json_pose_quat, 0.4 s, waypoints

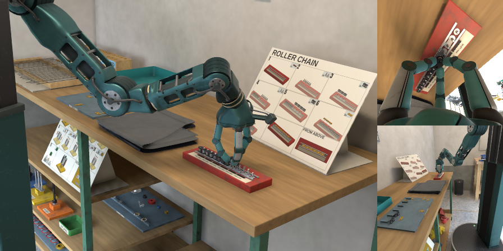R 260 -505 52, 0 0 -100, -93 37 0, 15, tips 0 -17 153, 13 8 152, -13 7 152. Base. Camera -835 -966 551, 83 45 -33, 49 -87 3
{"arm": {"position": [0.260, -0.505, 0.052], "rotation": [0.001, 0.560, -0.828, 0.000], "gripper": 0.015, "thumb": [0.000, -0.017, 0.153], "index": [0.013, 0.008, 0.152], "middle": [-0.013, 0.007, 0.152]}, "base": [0.000, 0.000, 0.000]}

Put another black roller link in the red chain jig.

{"arm": {"position": [0.261, -0.505, 0.039], "rotation": [0.001, 0.552, -0.834, 0.000], "gripper": 0.000, "thumb": [0.000, -0.013, 0.151], "index": [0.011, 0.004, 0.151], "middle": [-0.011, 0.004, 0.151]}}
